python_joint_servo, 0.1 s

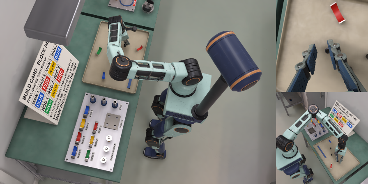R joints -25 75 -75 107 -118 -58 79, 405 -287 64, -20 -29 -94, -51 84 -16, 28. Torso joints 430. Base. Camera 256 789 1641, 0 -43 -90, -97 -21 10
arm.servo_j([-0.432, 1.313, -1.315, 1.869, -2.052, -1.016, 1.375])
arm.gripper.move(0.028)
torso.move(0.430)
base.move(0.000, 0.000, 0.000)

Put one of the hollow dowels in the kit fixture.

arm.servo_j([-0.346, 1.234, -1.280, 1.883, -1.985, -1.050, 1.334])
arm.gripper.move(0.027)
